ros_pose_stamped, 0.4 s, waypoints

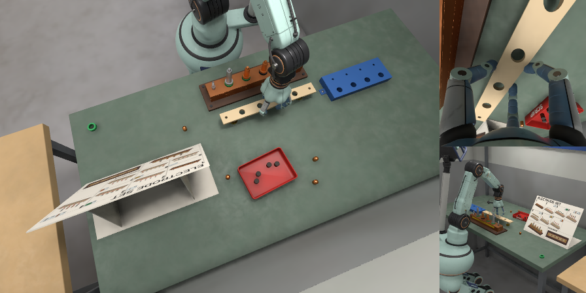R 373 144 49, 0 1 -100, 99 17 0, 48, tips 0 -38 147, 25 15 145, -25 15 145. Base. Camera 717 -91 760, -30 4 -95, 19 98 -2
pose: {position: {x: 0.3733, y: 0.1437, z: 0.0488}, orientation: {x: -0.646, y: -0.764, z: -0.002, w: 0.003}}
gripper: {position: 0.0475}
thumb: {thumb_x: 0.0000, thumb_y: -0.0377, thumb_z: 0.1471}
index: {index_x: 0.0247, index_y: 0.0145, index_z: 0.1453}
middle: {middle_x: -0.0249, middle_y: 0.0148, middle_z: 0.1454}
base: {forward: 0.0000, left: 0.0000, turn_left: 0.000}

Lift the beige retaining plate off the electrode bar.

pose: {position: {x: 0.3747, y: 0.1438, z: 0.0354}, orientation: {x: -0.648, y: -0.762, z: 0.000, w: 0.019}}
gripper: {position: 0.0325}
thumb: {thumb_x: 0.0000, thumb_y: -0.0187, thumb_z: 0.1412}
index: {index_x: 0.0226, index_y: 0.0026, index_z: 0.1423}
middle: {middle_x: -0.0215, middle_y: 0.0034, middle_z: 0.1421}
base: {forward: 0.0001, left: 0.0001, turn_left: 0.000}
